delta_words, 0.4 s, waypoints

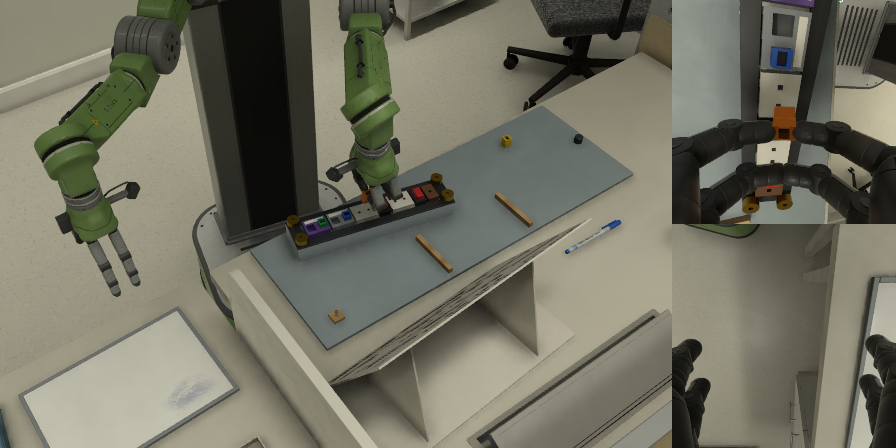R -421 1038 868, 0 100 0, 60 0 -80, 126, tips 18 -74 147, 18 74 147, -18 74 147, -18 -74 147. L 59 1033 1018, 7 97 22, -44 -17 88, 11, tips 19 13 130, 18 -14 130, -18 -6 131, -18 6 131. Base. Camera 1129, -1 74 67, 100 2 0

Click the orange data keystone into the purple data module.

R right 0 tipaway 0i500500500m500500500r500500500 L left 92 down 7 near 41 cw 5 tipleft 2 close 11t500493496i500512494m500511492r500489492
